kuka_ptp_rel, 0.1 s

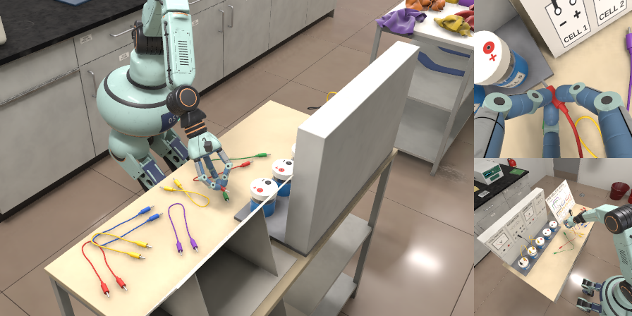R joints 45 30 101 79 22 49, 484 -411 94, 59 -21 -78, -78 -38 -49, 7, tips 0 -10 143, 12 5 144, -12 4 144. Torso joints 205. Base. Camera 1004 -1303 984, -37 70 -61, 88 48 2

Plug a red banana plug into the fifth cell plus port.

PTP_REL {A1 -0.27, A2 -0.29, A3 -0.63, A4 -4.36, A5 -0.05, A6 0.96}
GRIP(0.0)
